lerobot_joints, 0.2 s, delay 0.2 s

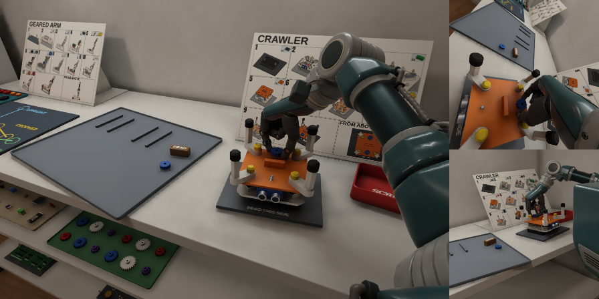R joints 85 26 -69 75 104 -78 -39, 593 18 80, 0 0 -100, 6 100 0, 13, tips 15 26 125, 15 65 125, 7 43 74, -10 40 66, -21 39 60. Torso joints 556. Camera 171 -230 377, 62 59 -53, 68 -73 -1
{"j1.pos": 85.5, "j2.pos": 25.8, "j3.pos": -69.4, "j4.pos": 75.0, "j5.pos": 103.5, "j6.pos": -77.8, "j7.pos": -38.7, "grip.pos": 13, "thumb_x.pos": 14.9, "thumb_y.pos": 26.5, "thumb_z.pos": 124.5, "index_x.pos": 15.3, "index_y.pos": 65.1, "index_z.pos": 125.4, "middle_x.pos": 6.6, "middle_y.pos": 43.3, "middle_z.pos": 74.0, "ring_x.pos": -9.7, "ring_y.pos": 40.2, "ring_z.pos": 65.7, "little_x.pos": -21.2, "little_y.pos": 38.9, "little_z.pos": 59.8, "t1.pos": 555.5}

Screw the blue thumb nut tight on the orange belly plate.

{"j1.pos": 88.8, "j2.pos": 31.9, "j3.pos": -76.6, "j4.pos": 94.2, "j5.pos": 77.0, "j6.pos": -67.9, "j7.pos": 20.6, "grip.pos": 0, "thumb_x.pos": 16.7, "thumb_y.pos": 44.0, "thumb_z.pos": 119.5, "index_x.pos": 17.5, "index_y.pos": 50.9, "index_z.pos": 120.3, "middle_x.pos": 6.6, "middle_y.pos": 43.4, "middle_z.pos": 69.4, "ring_x.pos": -9.7, "ring_y.pos": 40.2, "ring_z.pos": 61.3, "little_x.pos": -20.2, "little_y.pos": 39.4, "little_z.pos": 55.6, "t1.pos": 555.5}
